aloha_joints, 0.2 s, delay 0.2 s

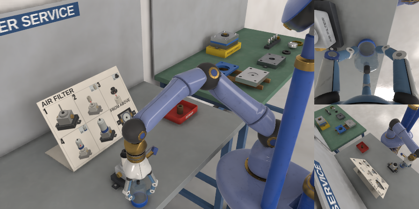R joints -37 47 58 84 -40 72 -66, 221 494 934, 0 0 -100, -97 26 0, 48, tips 0 -32 146, 28 16 147, -28 16 146. Torso joints 480. Base. Camera -380 850 1699, 69 -50 -52, -60 -80 -2
[-0.641, 0.812, 1.014, 1.460, -0.704, 1.265, -1.153, 0.34, 0.000, -0.032, 0.146, 0.028, 0.016, 0.147, -0.028, 0.016, 0.146, 0.480, 0.000, 0.000, 0.000]

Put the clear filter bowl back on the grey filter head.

[-0.607, 0.791, 1.094, 1.395, -0.702, 1.375, -1.282, 0.24, 0.000, -0.012, 0.139, 0.004, 0.002, 0.135, -0.004, 0.002, 0.135, 0.482, 0.000, 0.000, 0.000]
